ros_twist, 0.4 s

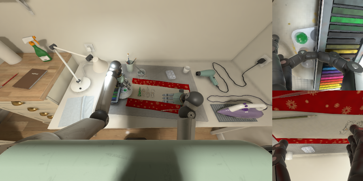R 453 -278 871, 50 1 -87, -1 100 1, 126, tips 0 -73 145, 23 72 147, 0 72 147, -23 72 147. L 613 140 802, 0 0 -100, 8 100 0, 0, tips 0 9 128, 23 -82 144, 0 -6 131, -23 -82 144. Base. Head 0 56. Camera 125 0 1462, 56 0 -83, 0 -100 0

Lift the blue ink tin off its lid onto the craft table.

right_twist: {linear: {x: 0.000, y: 0.000, z: 0.000}, angular: {x: 0.00, y: 0.00, z: 0.00}}
right_gripper: {position: 0.126}
right_thumb: {thumb_x: 0.000, thumb_y: 0.000, thumb_z: 0.000}
right_index: {index_x: 0.000, index_y: 0.000, index_z: 0.000}
right_middle: {middle_x: 0.000, middle_y: 0.000, middle_z: 0.000}
right_ring: {ring_x: 0.000, ring_y: 0.000, ring_z: 0.000}
left_twist: {linear: {x: -0.004, y: -0.034, z: -0.001}, angular: {x: 0.00, y: 0.00, z: 0.00}}
left_gripper: {position: 0.000}
left_thumb: {thumb_x: 0.000, thumb_y: 0.000, thumb_z: 0.000}
left_index: {index_x: 0.000, index_y: 0.000, index_z: 0.000}
left_middle: {middle_x: 0.000, middle_y: 0.000, middle_z: 0.000}
left_ring: {ring_x: 0.000, ring_y: 0.000, ring_z: 0.000}
cmd_vel: {linear: {x: 0.000, y: 0.000}, angular: {z: 0.000}}
head: {pan: 0.00, tilt: 0.00}
